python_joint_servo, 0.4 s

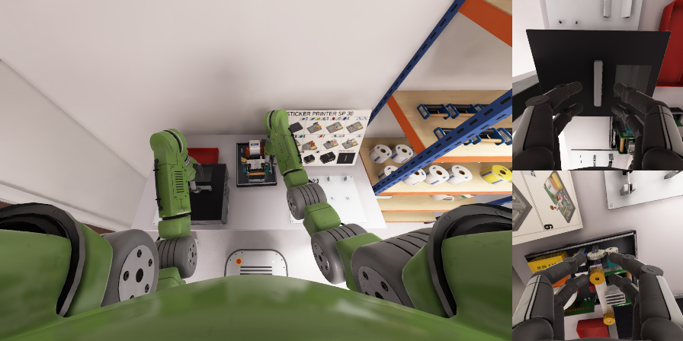R joints -14 17 31 55 134 129 -24, 573 -73 118, 0 0 -100, -99 14 0, 32, tips 18 -24 146, 18 24 146, -18 24 147, -18 -24 147. L joints 10 -37 81 69 120 148 -69, 413 254 183, 0 0 -100, 100 0 0, 46, tips 18 31 147, 18 -31 146, -18 -31 147, -18 31 146. Torso joints 846. Base. Head 0 60. Camera 100 1 826, 50 0 -87, 0 -100 0
right.servo_j([-0.247, 0.303, 0.540, 0.957, 2.332, 2.252, -0.422])
right.gripper.move(0.032)
right.move_thumb(0.018, -0.024, 0.146)
right.move_index(0.018, 0.024, 0.146)
right.move_middle(-0.018, 0.024, 0.147)
right.move_ring(-0.018, -0.024, 0.147)
left.servo_j([0.169, -0.653, 1.410, 1.209, 2.097, 2.578, -1.212])
left.gripper.move(0.046)
left.move_thumb(0.018, 0.031, 0.147)
left.move_index(0.018, -0.031, 0.146)
left.move_middle(-0.018, -0.031, 0.147)
left.move_ring(-0.018, 0.031, 0.146)
torso.move(0.846)
base.move(0.000, 0.000, 0.000)
head.move(0.002, 1.048)

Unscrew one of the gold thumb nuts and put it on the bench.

right.servo_j([-0.255, 0.297, 0.514, 1.006, 2.312, 2.281, -0.114])
right.move_index(0.018, 0.023, 0.146)
left.gripper.move(0.047)
left.move_index(0.018, -0.032, 0.146)
left.move_middle(-0.018, -0.032, 0.146)
